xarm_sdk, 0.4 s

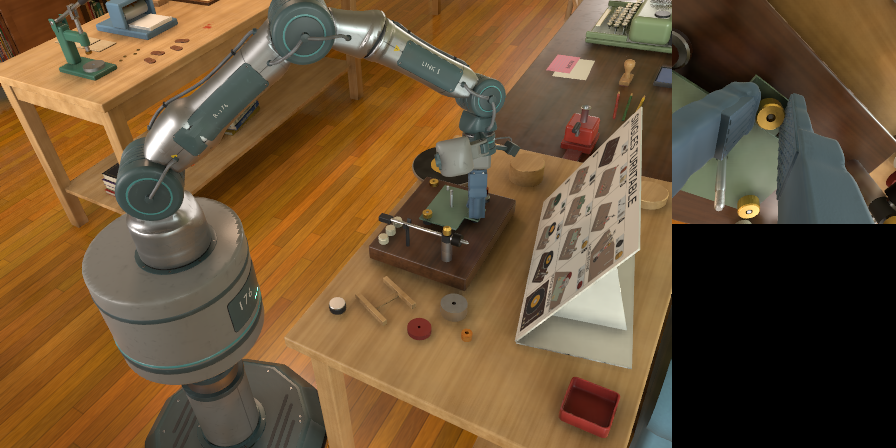R 636 203 71, 4 -24 -97, 13 -96 24, 19. Base. Camera 663 -803 876, -25 73 -63, 97 24 -10
arm.set_servo_cartesian([636.3, 203.4, 70.7, 166.2, -0.2, 7.8])
arm.set_gripper_position(179)
base.move(0.0, 0.0, 0.0)

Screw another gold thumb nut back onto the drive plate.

arm.set_servo_cartesian([628.2, 206.1, 68.2, 165.9, -0.1, -48.0])
arm.set_gripper_position(122)
base.move(0.1, 0.1, 0.0)
